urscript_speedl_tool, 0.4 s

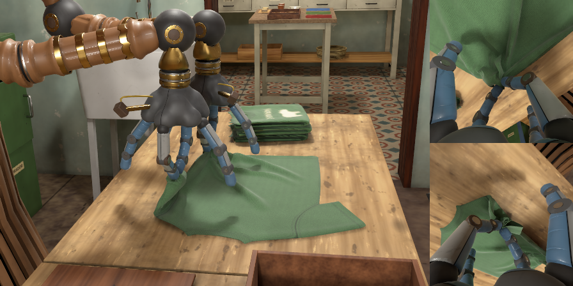R -92 423 1018, -4 100 1, 34 1 94, 0, tips 0 -12 174, 116 0 177, 0 7 171, -116 0 177. L -31 450 1244, -3 100 1, -23 0 -97, 1, tips 0 12 174, 115 0 177, 0 -8 173, -116 0 177. Camera 500, -1 34 94, 100 3 0

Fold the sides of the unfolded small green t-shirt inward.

speedl(in_tool([-0.092, 0.015, -0.003, 0.02, 0.12, -0.22]), a=5) # right
rq_move(255) # right
set_thumb([0.000, 0.000, 0.000]) # right
set_index([0.000, 0.000, 0.000]) # right
set_middle([0.000, 0.000, 0.000]) # right
set_ring([0.000, 0.000, 0.000]) # right
speedl(in_tool([0.052, -0.012, -0.005, 0.00, -0.06, 0.00]), a=5) # left
rq_move(255) # left
set_thumb([0.000, 0.000, 0.000]) # left
set_index([0.000, 0.000, 0.000]) # left
set_middle([0.000, 0.000, 0.000]) # left
set_ring([0.000, 0.000, 0.000]) # left
